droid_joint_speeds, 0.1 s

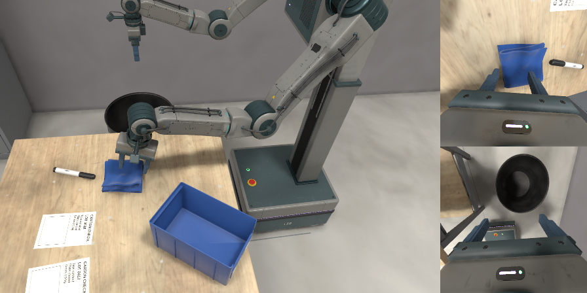R joints 45 0 64 0 -109 0, 724 -241 901, 0 0 -100, 0 -100 0, 110. L joints 40 14 64 15 -92 71, 739 374 863, 21 -4 -98, 95 -22 22, 62. Torso joints 792. Camera 647 1048 1660, -17 -67 -73, -98 17 8

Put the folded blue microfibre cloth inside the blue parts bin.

[0.00, 0.00, 0.00, 0.00, 0.00, 0.00, 0.00, -0.07, 0.01, 0.11, 0.05, 0.08, 0.16, 0.43, 0.000]
